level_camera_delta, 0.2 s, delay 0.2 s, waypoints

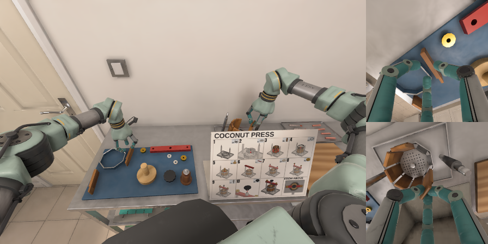R 366 466 514, -2 100 3, 69 4 -73, 3, tips 0 -13 147, 7 5 145, -4 5 146. L -287 557 437, 0 100 0, 100 0 -4, 29, tips 0 23 147, 20 -11 146, -20 -11 146. Base. Head -24 41. Camera 634, 0 67 75, 100 0 0

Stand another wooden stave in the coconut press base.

R499518500501500500497t500511495i491494495m509492494 L500499499500501500499t500500500i499500500m500500500 B500500500 E502499
